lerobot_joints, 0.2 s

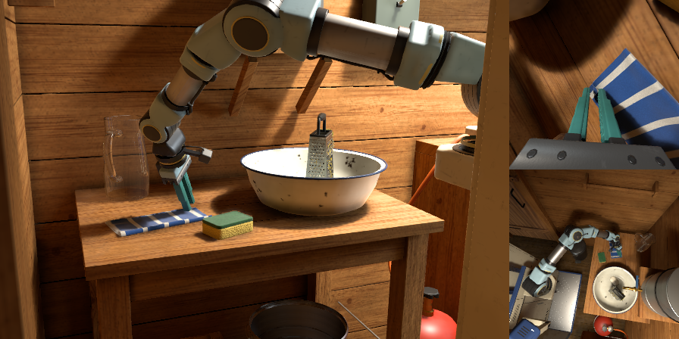R joints 27 70 -35 72 4 41 -4, 538 -695 824, -32 -39 -87, 55 67 -50, 14. Torso joints 713. Camera 812 501 1190, -34 -91 -23, -94 35 1
{"j1.pos": 27.1, "j2.pos": 70.4, "j3.pos": -35.3, "j4.pos": 71.9, "j5.pos": 4.5, "j6.pos": 41.2, "j7.pos": -4.0, "grip.pos": 17, "t1.pos": 712.6}

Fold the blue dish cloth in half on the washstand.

{"j1.pos": 29.6, "j2.pos": 70.9, "j3.pos": -35.0, "j4.pos": 69.8, "j5.pos": 4.2, "j6.pos": 41.7, "j7.pos": -5.4, "grip.pos": 17, "t1.pos": 712.6}
